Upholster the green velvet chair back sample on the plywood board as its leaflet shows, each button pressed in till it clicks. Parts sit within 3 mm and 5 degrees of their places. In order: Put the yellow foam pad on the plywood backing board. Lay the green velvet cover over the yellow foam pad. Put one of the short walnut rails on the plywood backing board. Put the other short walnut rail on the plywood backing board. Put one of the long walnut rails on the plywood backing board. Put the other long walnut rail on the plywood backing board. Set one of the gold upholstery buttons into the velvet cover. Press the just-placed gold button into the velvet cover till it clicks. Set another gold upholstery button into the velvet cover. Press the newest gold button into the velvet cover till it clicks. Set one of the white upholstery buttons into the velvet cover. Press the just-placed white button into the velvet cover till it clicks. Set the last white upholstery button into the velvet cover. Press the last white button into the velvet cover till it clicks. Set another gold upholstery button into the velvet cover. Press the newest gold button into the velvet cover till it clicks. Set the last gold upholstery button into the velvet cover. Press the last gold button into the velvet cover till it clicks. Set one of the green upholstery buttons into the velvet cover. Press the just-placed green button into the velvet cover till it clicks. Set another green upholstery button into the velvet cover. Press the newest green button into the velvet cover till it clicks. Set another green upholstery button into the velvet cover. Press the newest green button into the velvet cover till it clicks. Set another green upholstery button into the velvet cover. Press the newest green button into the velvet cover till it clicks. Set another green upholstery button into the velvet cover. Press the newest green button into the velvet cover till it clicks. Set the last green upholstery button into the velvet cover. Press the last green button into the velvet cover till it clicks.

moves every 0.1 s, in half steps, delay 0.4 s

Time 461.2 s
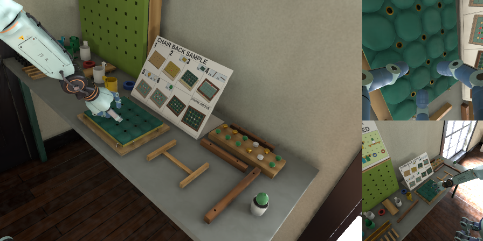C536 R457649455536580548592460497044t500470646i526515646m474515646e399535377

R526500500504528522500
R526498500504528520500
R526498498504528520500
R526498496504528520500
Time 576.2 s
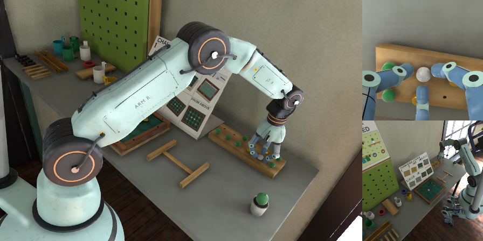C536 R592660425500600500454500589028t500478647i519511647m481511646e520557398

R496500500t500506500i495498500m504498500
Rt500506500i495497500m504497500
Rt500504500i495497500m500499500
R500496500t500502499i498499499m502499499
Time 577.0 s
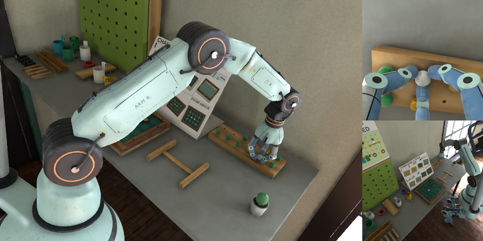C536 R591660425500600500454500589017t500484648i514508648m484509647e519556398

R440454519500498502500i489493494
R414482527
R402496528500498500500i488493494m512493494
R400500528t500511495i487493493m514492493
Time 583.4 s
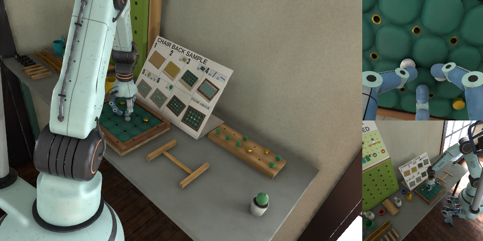C536 R463655468500600500447500585028t500476647i519511647m481511647e463530407

R593498460500502500500t500504498
R595500460
R597498458500502498500
R597500460
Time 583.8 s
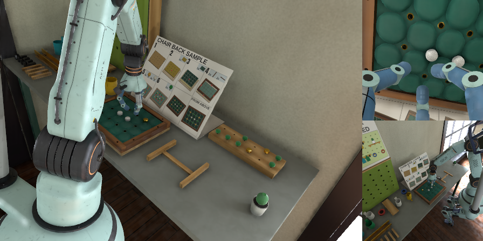C536 R476647462500600500447500585029t500476648i519511647m481511647e466526399

R599502462498504498500
R597502466
R595500468
R595500470500502498500
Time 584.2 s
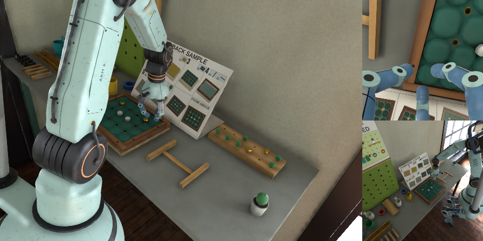C536 R497647453499600501448499586028t500478647i519511647m481511647e470525395

R596500472
R598500474500502498500
R600500476498502498500
R600500476498502498500
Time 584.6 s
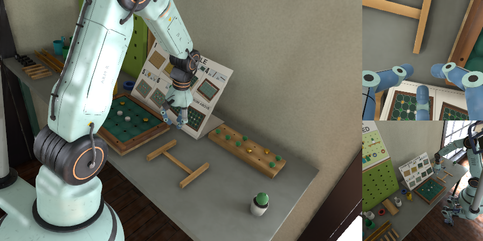C536 R518647445499600501450499587028t500478647i519511647m481511647e476527396

R600500478
R602500482500504498500
R600502486
R602502488
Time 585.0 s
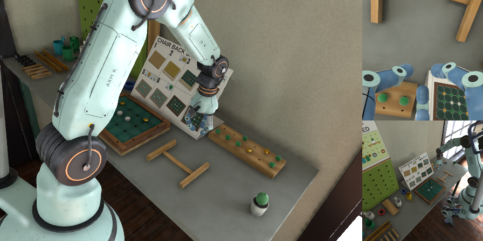C536 R540647440499600500451500587028t500478647i519511647m481511647e486531397

R600502488500502498500
R598506486
R590514486500502498500
R560532489
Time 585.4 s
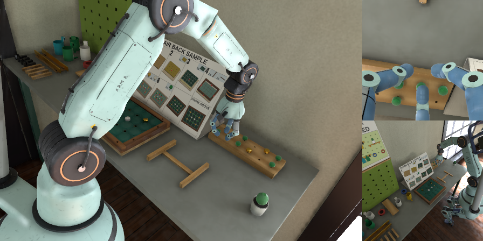C536 R562647436500600500453500588028t500478647i519511647m481511647e499539399

R532548495
R512552498
R504544500
R500526500
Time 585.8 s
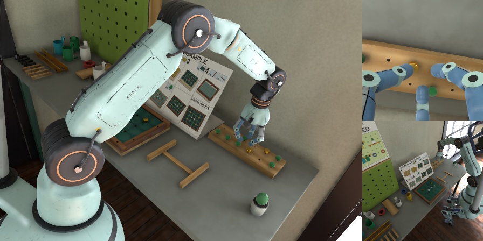C536 R581651433500600500454500589028t500478647i519511647m481511647e511549400

R500508500
hold
hold
Rt500505500i495497500m505497500
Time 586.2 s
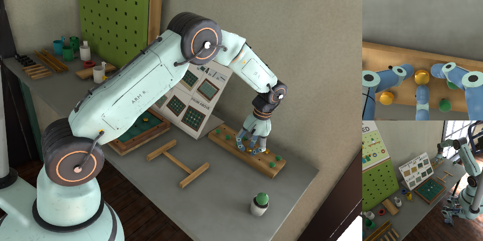C536 R583660433500600500454500589028t500478647i519511647m481511647e514553401

hold
Rt500505500i495497500
Rt500505500i495497500m505497500
Rt500505500i495497500m501500500
Rt500501499i498499499m502499499
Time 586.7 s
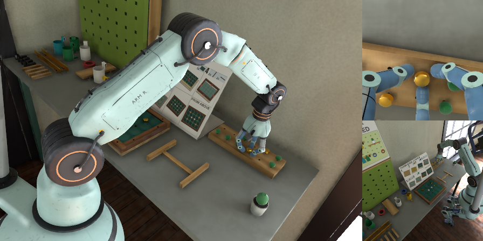C536 R582660433500600500454500589022t500481647i516509647m484510647e514553401

Rt500505497i492495495m509495495
Rt500509495i487492492m514491492
R500488500i488493493m513492493
R500462498
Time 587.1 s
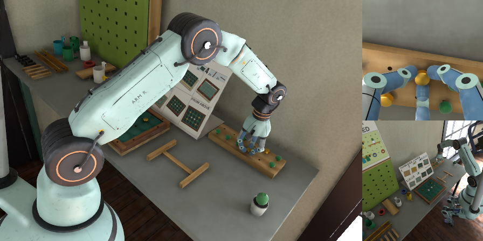C536 R582660433501600500454500589017t500484647i513508648m484509648e514553401

R490442500
R476430506
R448444515
R418470523i488494493
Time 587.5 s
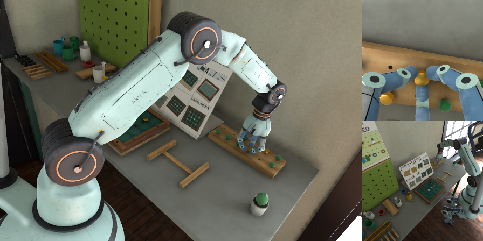C536 R583656433501600500454500589015t500484646i512507647m486508647e513551401

R400492526500498502500i489495494
R398498524i488494493
R400498524500498502500t500511495i487493493m514492492
R398498526t500512494i485492491m516491491
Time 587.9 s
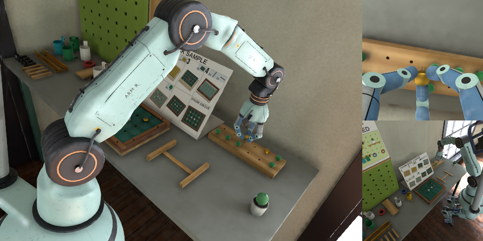C536 R571645436501600500454500589015t500484646i512507646m486508647e503542399

R398498528500498502500t500513494i484492491m517490490
R400498528
R398500528500498502500
R396500528
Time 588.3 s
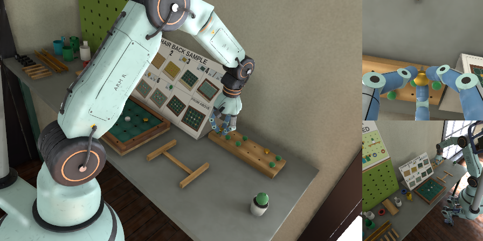C536 R549645441501600501453500588015t500484646i512507646m486508647e490534399

R396500528500498502500
R397500530
R398500528500498502500
R398498524
